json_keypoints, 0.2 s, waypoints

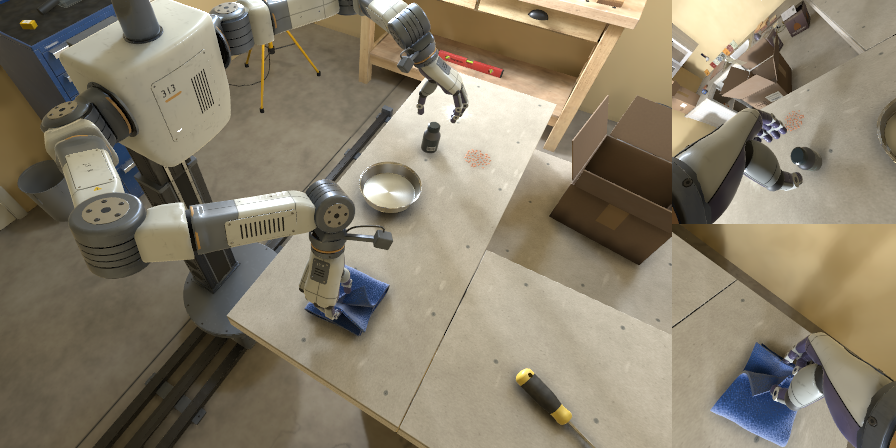R 642 -174 1113, 15 27 -95, 11 -96 -26, 19, tips 15 23 124, 15 71 126, 7 44 72, -10 40 66, -21 39 59. L 595 352 1187, -1 0 -100, -97 -24 1, 66, tips 15 -6 125, 21 -88 125, 4 -87 125, -12 -88 122, -28 -90 109. Base. Camera 828 -480 1853, -32 50 -81, 85 53 -1
{"right": {"points": [624.1, -207.1, 1227.2, 639.4, -155.5, 1118.2, 643.7, -193.1, 1108.1], "thumb": [14.9, 23.4, 124.2], "index": [15.0, 71.1, 125.6], "middle": [6.7, 44.0, 71.8], "ring": [-10.2, 40.0, 65.8], "little": [-21.4, 39.1, 59.0]}, "left": {"points": [595.6, 352.0, 1306.9, 553.1, 341.5, 1187.2, 636.5, 362.1, 1186.6], "thumb": [15.1, -6.4, 124.7], "index": [20.9, -87.7, 125.5], "middle": [4.3, -87.0, 125.1], "ring": [-12.2, -88.2, 121.8], "little": [-27.8, -90.0, 108.8]}, "base": [0.0, 0.0, 0.000]}

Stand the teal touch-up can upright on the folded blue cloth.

{"right": {"points": [625.5, -234.0, 1229.9, 641.3, -184.1, 1119.9, 646.0, -224.3, 1110.2], "thumb": [15.0, 21.6, 124.1], "index": [14.9, 72.7, 125.5], "middle": [5.7, 44.0, 73.1], "little": [-20.9, 39.2, 59.4]}, "left": {"points": [595.6, 348.5, 1280.9, 558.2, 339.5, 1160.8, 633.2, 358.0, 1160.9], "thumb": [15.1, -10.4, 124.7], "index": [20.9, -82.7, 125.5], "middle": [4.4, -82.0, 125.1], "ring": [-12.2, -83.2, 121.8], "little": [-27.8, -85.0, 108.8]}, "base": [0.0, 0.1, 0.000]}
